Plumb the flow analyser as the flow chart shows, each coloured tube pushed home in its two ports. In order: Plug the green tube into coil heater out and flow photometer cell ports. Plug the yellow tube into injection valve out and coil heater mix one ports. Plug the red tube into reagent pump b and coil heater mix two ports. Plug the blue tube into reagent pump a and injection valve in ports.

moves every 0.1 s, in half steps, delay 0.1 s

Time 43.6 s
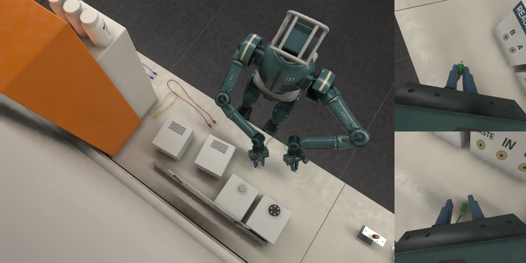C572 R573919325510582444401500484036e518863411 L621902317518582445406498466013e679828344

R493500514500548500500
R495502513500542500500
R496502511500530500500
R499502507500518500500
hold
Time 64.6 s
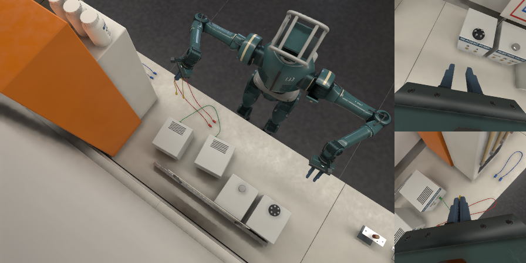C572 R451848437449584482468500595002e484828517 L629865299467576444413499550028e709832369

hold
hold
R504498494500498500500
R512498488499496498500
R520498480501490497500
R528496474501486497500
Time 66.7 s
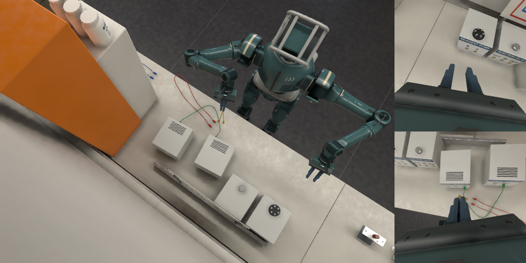C572 R518843386489587452402500522002e474829457 L629864299467576444413499550028e709832368

R589500404491458500500
R581502401493460499500
R574504400492462497500
R568504398490464498500
R563502396490466498500
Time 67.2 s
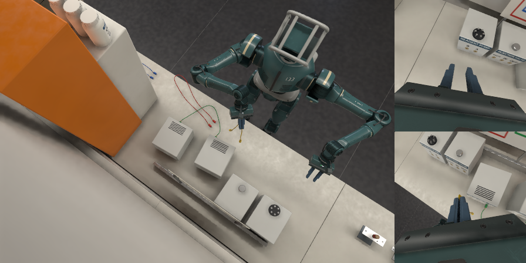C572 R541844360510584447401500483002e484830433 L629865299467576444413499550028e709832368

R558508393492466497500
R551512392492468497500
R541512394492472497500
R532512399494476496500
R524516406494480496500
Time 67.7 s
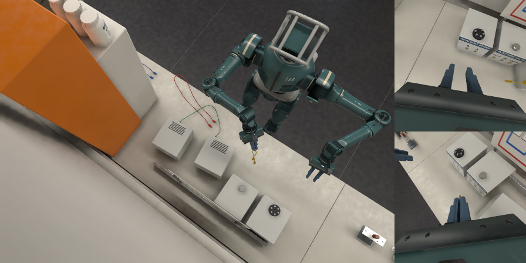C572 R557845332528580447412500453002e500831415 L629865299467576444413499550028e709832368

R520520412494482496500
R517524425497484497500
R515528439497488497500
R510530454497490499500
R507534466497492499500
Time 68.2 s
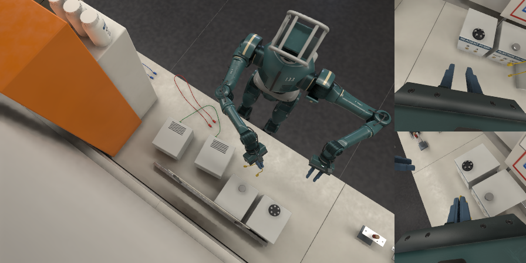C572 R564851311539578451421501439002e518832404 L629865299467576444413499550028e709832368

R506538484497496499500
R505542502497498499500
R504548520
R506554533
R510556542
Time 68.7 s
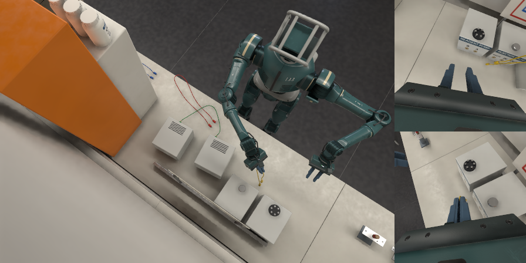C572 R566862308542577451424500435002e520838403 L629865299467576444413499550028e709832369

R511556545
R512558552
R512560556
R513560560
R517562563
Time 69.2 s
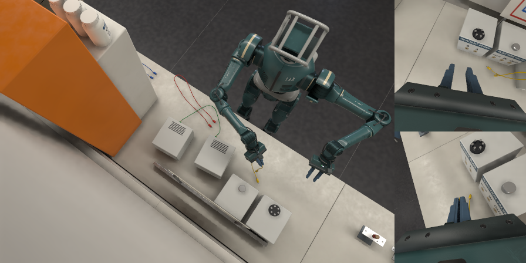C572 R569877321542577451424500435002e509850411 L629865299467576444413499550028e709832369

R519564568e477554537
R519564573e481560541
R518564571
R517566567
R517566567
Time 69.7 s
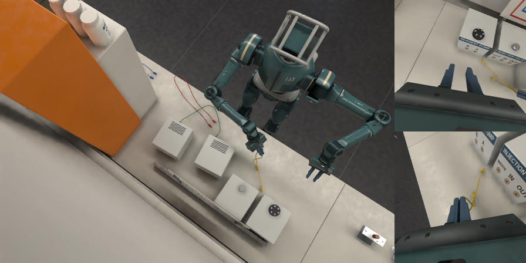C572 R574895340542576451424500435002e502863422 L629864299467576444413499550028e709832369

R517566567
R515564563
R516562561
R516556556
R515550553
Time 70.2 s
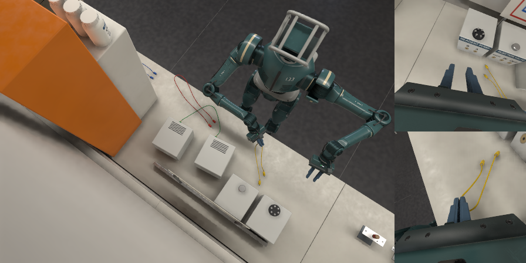C572 R578912358542577451424500435002e499875433 L629865299467576444413499550028e709832369

R513542544
R513538538
R509532531
R507526525
R504520520
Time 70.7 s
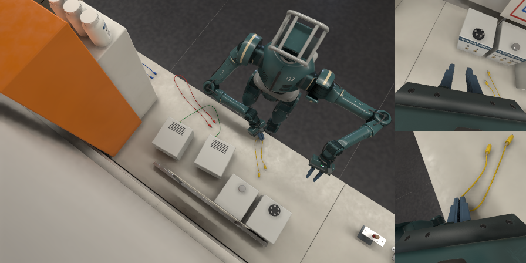C572 R581923369542577451424500435002e499882442 L629865299467576444413499550028e709832369

R503514516
R502508510
R502506505
hold
hold
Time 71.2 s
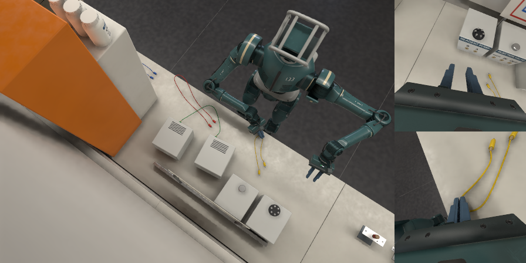C572 R582927373542577451424500435002e500884445 L629865299467576444413499550028e709832369

hold
R500500500500500500523 L500500500500500500508
hold
hold
hold
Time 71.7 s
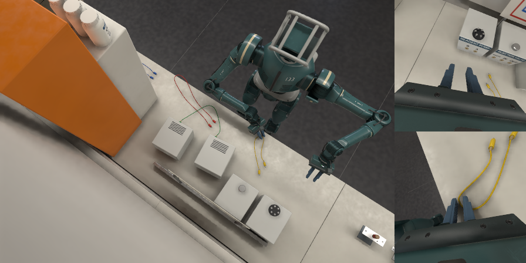C572 R582927373542577451424500435018e500884445 L629865299467576444413499550028e709832369

hold
hold
hold
hold
R500496500
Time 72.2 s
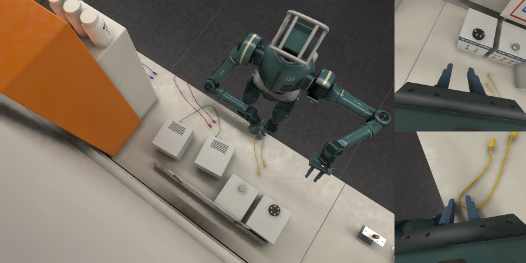C572 R582927373542577451424500435025e500884445 L629865299467576444413499550036e709832369

R500488500
R498476501 L495504502500498500500
R495462504 L487512506500494500500
R486448504 L474526516502490499500
R475438498 L460538529502484499500
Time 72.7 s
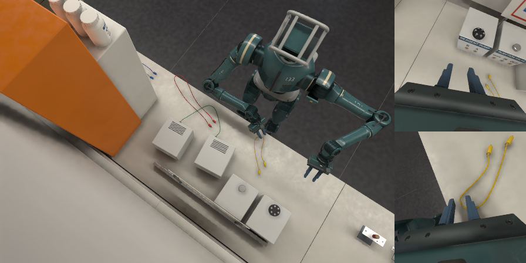C572 R582921374542577451424500435025e499883444 L627866300469576443412499547036e709832368

R463436481e469454485 L446550537502476499500e458468455
R454436459 L435560542504472498500e438456438
R446438437 L432562543504470500500e416456430
R441442426 L431564548504468500500
R441442421 L433562551504468500500
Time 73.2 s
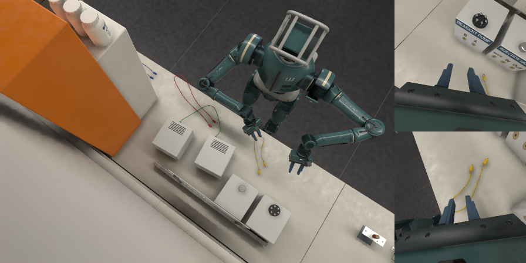C572 R570904363542577451424500435025e492871440 L611881311483578440403499525036e695823354

R442440418 L429562558504470500500
R444440418 L428560560504470500500e361502448
R444442418 L431562561504470500500e360514461
R446444423500500500500 L434562558504472500500e367530476
R455448433 L438560552503474501500e381540487
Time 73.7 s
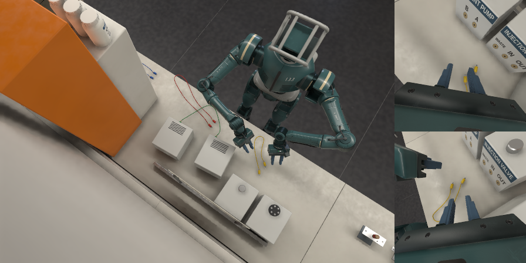C572 R554888341542577452424501435025e491859431 L592898326501580440400499497036e659822338

R466458447 L451558537503478501500e409542497
R475474463 L468558516503484501500e444542501
R485486480 L483554497503490501500e468536501
R494492492 L494544481e490520502
L502532479e498514501
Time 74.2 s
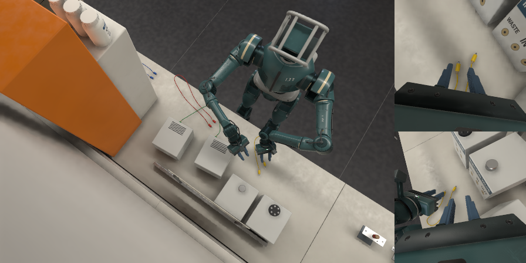C572 R547879330542577452424501435025e495853424 L582914331510581443402499480036e638833337

L502522484
L501512488
hold
hold
hold
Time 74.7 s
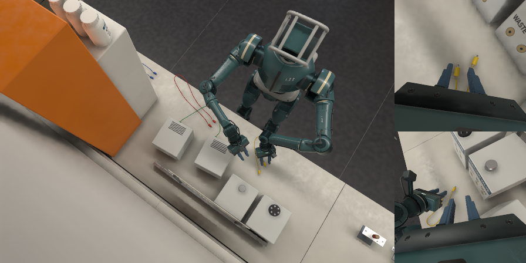C572 R547879330542577452424501435025e495853424 L582918328510581443402498481036e638835337

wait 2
L501514502
L502526504
L504538505
L504540505
L504532505
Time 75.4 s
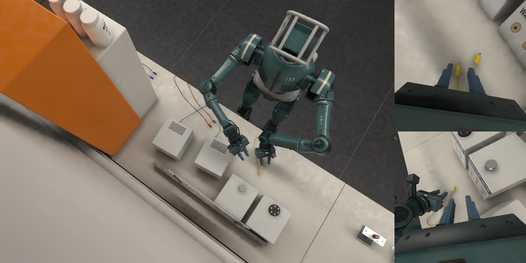C572 R547879330542577452424501435025e495853424 L583923328510581443402498481036e637839337

L501516502
L500506500
hold
hold
R500500500500500500511 L500504500500500500464
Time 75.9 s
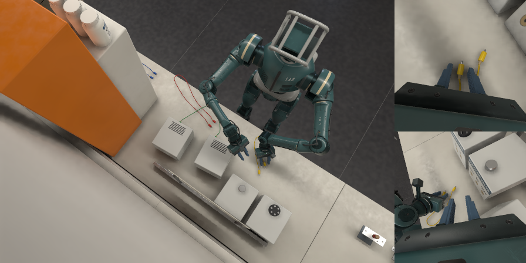C572 R547879330542577451424501435025e495853424 L583927329510581443402499481036e636841337

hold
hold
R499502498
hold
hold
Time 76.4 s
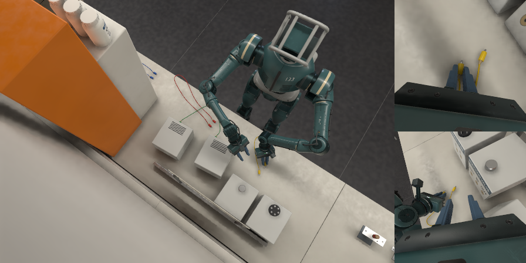C572 R547879331542577451424500435036e495853424 L583927329510581443402499481013e636841337

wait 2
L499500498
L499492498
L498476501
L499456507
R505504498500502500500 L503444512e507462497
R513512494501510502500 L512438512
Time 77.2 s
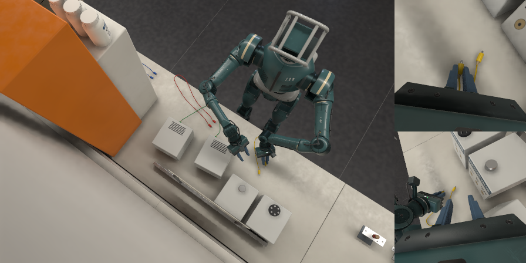C572 R547879330542577451424501435036e495853424 L583922330510581443402498481013e637839337

R527528488503520501500 L532442503
R544544481503532503500 L553452487
R559560476505544502500 L575464471
R567572475505554502500 L594474456
R569578478505558502500 L604482449e621480521
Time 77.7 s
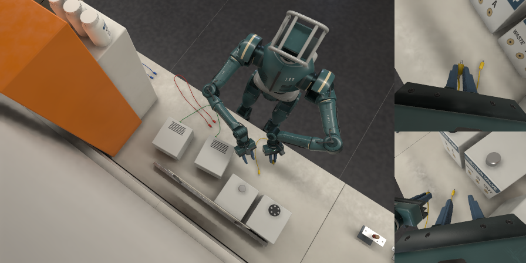C572 R556889327529579446411501455036e501855419 L594908328510581443402498481012e651829337

R570578484505558502500 L605484447
R559572485505548502500 L598484450e622510542
R543568483504536500500 L588486457
R525560478503524501500 L571488467
R511552475501512502500 L547492477
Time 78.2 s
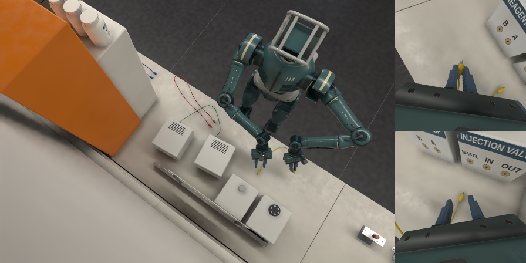C572 R573909321501582443400501499036e522863409 L621903315510582443402498481012e684829346

R501540478500504500500 L526496489
R498528486
R499514492
R500504496
hold
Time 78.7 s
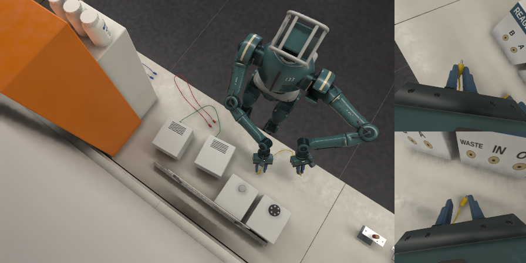C572 R574919317498582443400500505036e530866407 L628902312510581443402499481012e691830351

R500500500
hold
hold
R498504501500508500500
R498506501500516500500
R498510501500526500500
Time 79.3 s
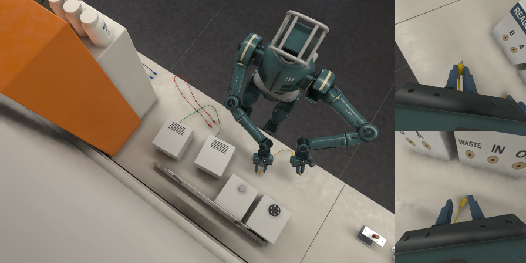C572 R574919316496582443400501509036e531866407 L628902312510581443402499481012e691830351

R498514501500532500500e530490489
R498518501500534500500e533482485
R496518500500530500500e533484485
R497524499500520500500e530496493
R500530500500510500500 L500500500
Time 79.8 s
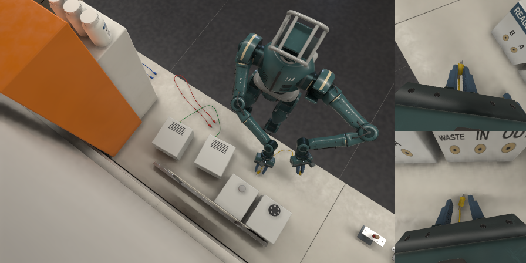C572 R574923316480582446406501535036e539864404 L628902312510581443402499481012e691829350

R501526502
R500516500
hold
hold
R500504500500500500464
hold
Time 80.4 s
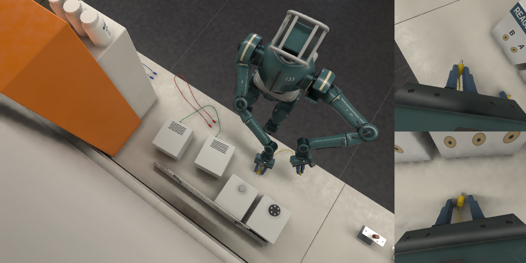C572 R574928316479582447407501538036e542865405 L628902312510581443402499481012e691829350

hold
hold
hold
hold
hold
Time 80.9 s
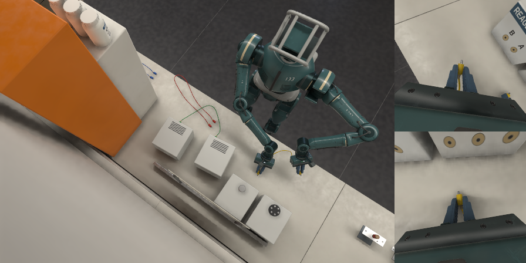C572 R574928316479582447407500538013e542865405 L628902312510581443402499481012e691829350

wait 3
R502502499
R502496499
R502486499
R502466504
R503450512 L498500501
R498442525 L487500501500504500500
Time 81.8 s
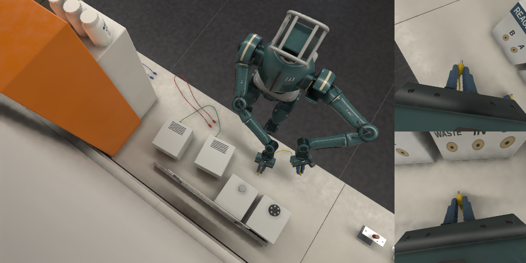C572 R574923317479582447407501538013e541864404 L628902312510581443402499481012e691829350

R487444541500502500500 L470502500500508500500
R471454563500504500500 L441502500500516500500
R456466579 L414502503500526500500
R440478588503506501500 L389504506500532500500e419490461
R429488592503506501500 L373506506500536500500e404492461
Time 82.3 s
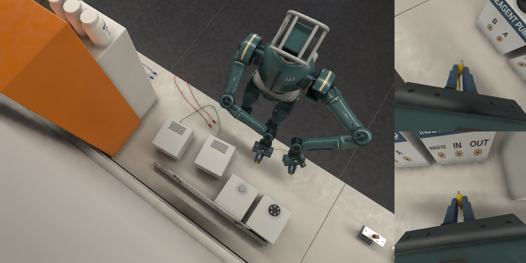C572 R567910332478582447408501539013e523861408 L613903313501581442400499496012e682829345

R425492592502506499500 L371504505500538500500e407494469
R424494590502508499500 L373504506501538502500e413494477
R425492588501508502500 L376502511501538502500
R426494585501506502500 L378502515500538500500
R435502570 L375504518498538501500e416506493
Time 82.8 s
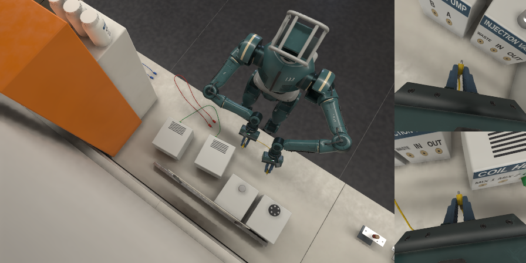C572 R547907356475582448411501545013e499861423 L578904315482582445405499530012e657827337

R447512548502504499500 L378508521501536502500e412506499
R461526520 L393512515501532502500e423506504
R471536498 L412518504501526502500
R480538485501502502500 L439530490498516501500
R487536480 L460538483498508501500
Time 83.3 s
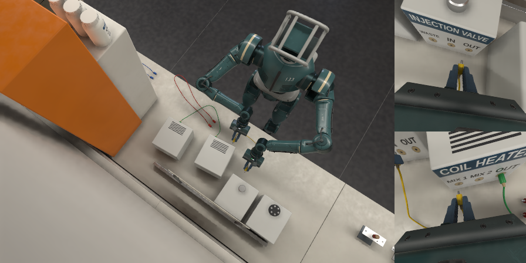C572 R535913364473582450412500547013e489862436 L550908318467582453417499556012e636829337

R493526484 L475540478500504500500
R494516492 L486534478
R498508496 L491526484
L493516490
L496506495
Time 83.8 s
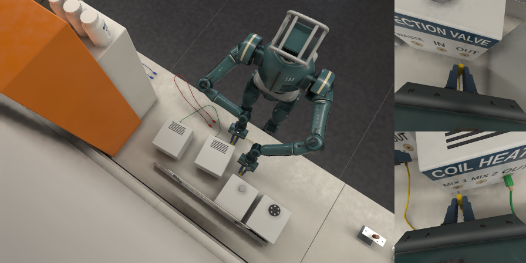C572 R534918361473582450412500548013e490864435 L544917313465582454419499558012e629836338

L499502498
hold
hold
hold
R497498497 L497500499505500498500
R495498493497500499500 L495500498512500493500
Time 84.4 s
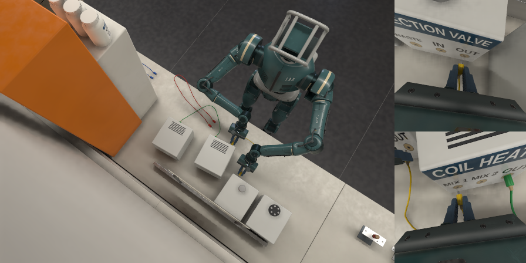C572 R534918361473582450412500547013e490865435 L544917312466582454419499558012e628837339

R491498491 L490498498515502489500
R491500489 L489498496513502490500
R493500488 L490498491508500494500
R494500487500498500500 L491500489
R492500486 L492500486
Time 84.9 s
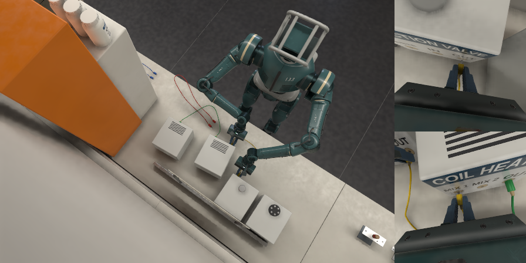C572 R532918358473582449412501547013e490864435 L541917311471588463419498559012e624837340

R493500484 L490502487
R491500480e502492490 L489500485
R490500478 L488500483
L487500482
L486500482
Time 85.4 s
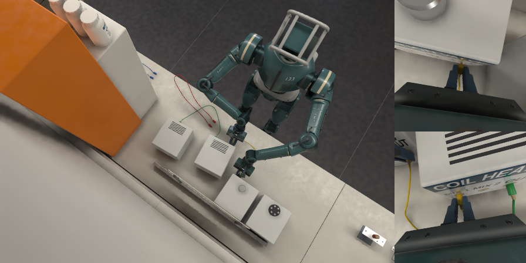C572 R531918357474582450412501547013e490863434 L540917309472589464419499558012e621838341

R495498489 L487500486
R498498495
R499498498 L491500489
R503498501 L495500493
L497500497e502492499
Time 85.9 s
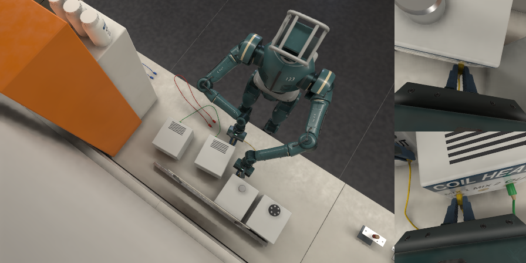C572 R531918357474582449412501547013e490863434 L540917309473589464419499558012e621838341

L497500499
hold
hold
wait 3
R501498502500500500515 L496500500499500503516
hold
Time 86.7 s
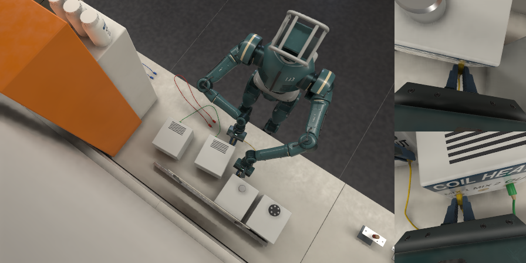C572 R531918357474582449412501547013e490863435 L540917309472589463419499558012e621837340

L498500501
hold
R500500500
hold
R501498502 L501496502
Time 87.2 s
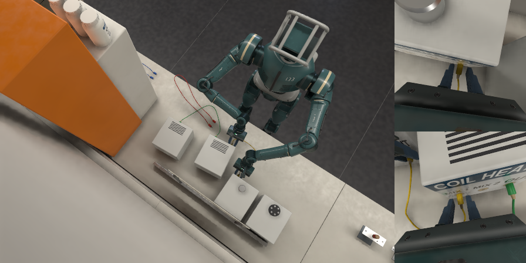C572 R532918357474582449412501547028e490863435 L539917309471588463419498558028e621837340

R502492504 L502492504
R505484511 L506482508
R510474517 L510468513
R513460525 L514450518
R514444531 L518434525500498500500
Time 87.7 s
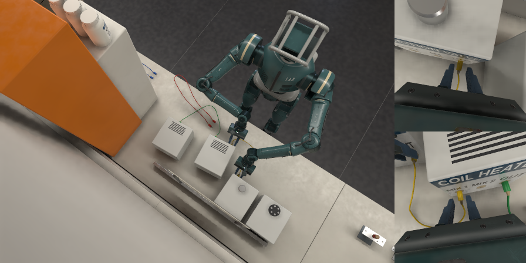C572 R533913360474582449412501547028e490862435 L541912311471588463419498558028e624834340

R507436525500494500500 L517416523496490502500
R494432507498488501500 L513400518493480503500e514438502
R472434482498482501500 L509388509490468507500e504430509
R452438456498474501500 L507382501485456506500
R439440437498470501500 L506386499483452505500
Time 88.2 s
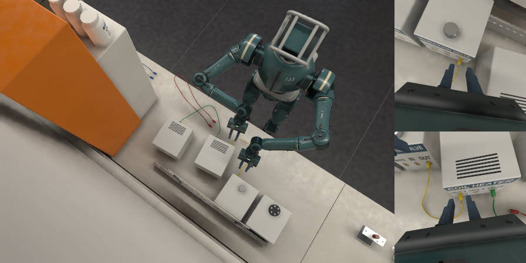C572 R531896361479581445407501537028e485854438 L545886315475584452410498543028e629819339

R434442429496466502500 L504398500483454505500
R433440427496464502500e483458516 L504420500485462505500
R432440430496464500500e490460507 L507448501489474500500
R432438431496464500500 L506472499494486501500
R431436434494464501500 L502488499498494501500
